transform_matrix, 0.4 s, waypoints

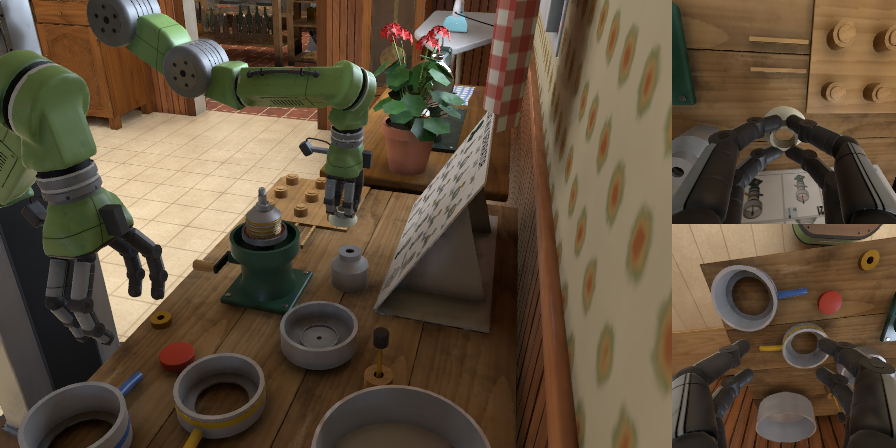R 475 -267 173, 18 1 -98, -6 100 0, 72, tips 18 -44 147, 18 44 147, -18 44 147, -18 -44 147. L 528 258 76, -7 10 -99, -15 98 11, 3, tips 19 9 146, 18 -10 145, -18 -9 145, -18 9 145. Base. Camera 924 -623 574, -37 79 -48, 90 43 1
right matrix: -0.982 -0.063 0.175 0.475 -0.062 0.998 0.012 -0.267 -0.176 0.001 -0.984 0.173; gripper: 0.072; thumb: 0.018 -0.044 0.147; index: 0.018 0.044 0.147; middle: -0.018 0.044 0.147; ring: -0.018 -0.044 0.147
left matrix: -0.986 -0.150 -0.072 0.528 -0.157 0.983 0.096 0.258 0.056 0.106 -0.993 0.076; gripper: 0.003; thumb: 0.019 0.009 0.146; index: 0.018 -0.010 0.145; middle: -0.018 -0.009 0.145; ring: -0.018 0.009 0.145
base: 0.000 0.000 0.000

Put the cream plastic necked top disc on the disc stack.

right matrix: -0.982 -0.063 0.176 0.475 -0.062 0.998 0.011 -0.267 -0.176 0.000 -0.984 0.173
left matrix: -0.987 -0.151 -0.060 0.515 -0.154 0.986 0.067 0.208 0.049 0.075 -0.996 0.162; gripper: 0.000; thumb: 0.019 0.002 0.143; index: 0.018 -0.002 0.142; middle: -0.018 0.000 0.141; ring: -0.018 0.001 0.141
